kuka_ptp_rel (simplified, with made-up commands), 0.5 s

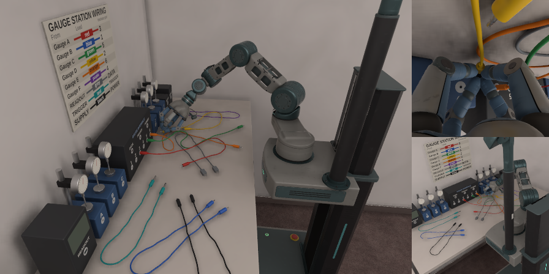R joints 82 -53 49 90 -44 11 -90, 636 -199 895, 60 46 -66, -6 84 54, 9, tips 0 -18 156, 14 0 154, 0 10 153, -10 0 153. Torso joints 590. Base. Camera 287 956 1566, 11 -85 -52, -99 -13 0

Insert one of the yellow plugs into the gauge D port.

PTP_REL {A1 0.12, A2 -1.16, A3 -0.06, A4 1.62, A5 0.75, A6 -1.68, A7 -0.50}
GRIP(0.0)
